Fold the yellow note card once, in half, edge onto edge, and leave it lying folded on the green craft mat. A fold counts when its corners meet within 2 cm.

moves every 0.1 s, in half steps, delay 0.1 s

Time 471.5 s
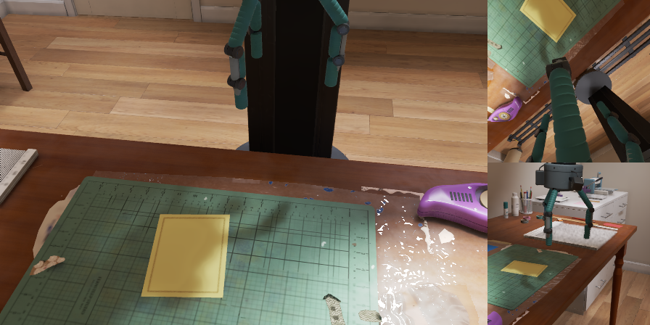C543 R509580378500600500402500518128e507467422

hold
R495508483
R486520458500496497500
R478532436500494497500
R470540421500494497500
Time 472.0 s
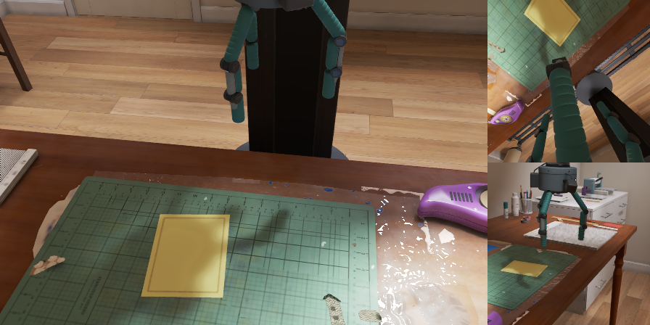C543 R507583372501600500401501516128e506469417

R470546416499494499500
R470552416497494497500
R472556417497494497500
R473562421497494497500
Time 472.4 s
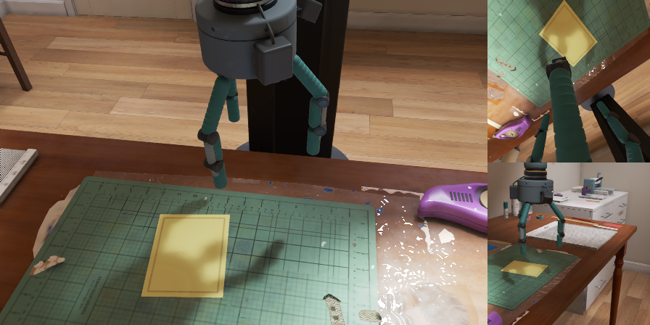C543 R501593354503600501401503511128e503480401

R477570428497492497500
R478576436497492497500
R485570451496494498500
R491554470496496498500
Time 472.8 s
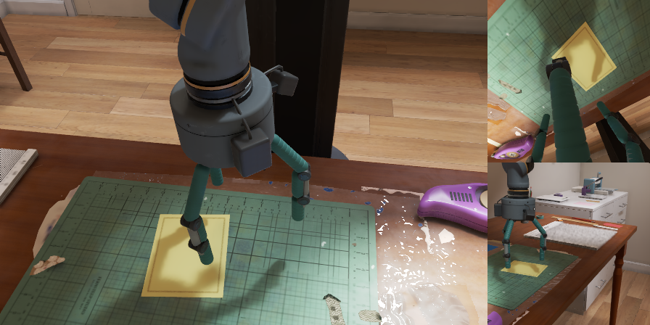C543 R496609340506600503400505506128e499499387

R495532486
R497512494
hold
hold
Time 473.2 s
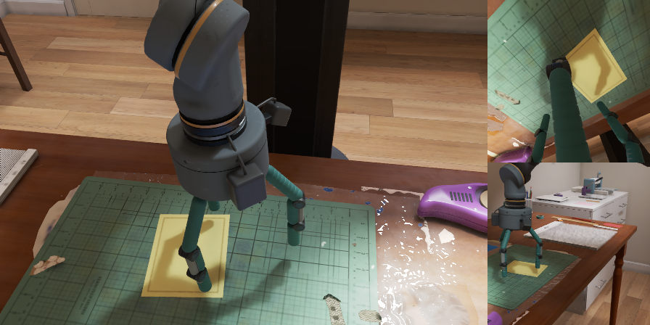C543 R495615337506600501400506505128e498506383

hold
R499512499
R499522499
R499526499
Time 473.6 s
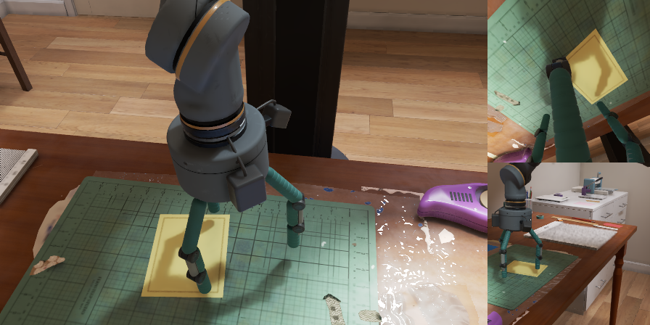C543 R495615337506600501400506505128e497506383

R500522500
R500516500
R500514500
R501516501
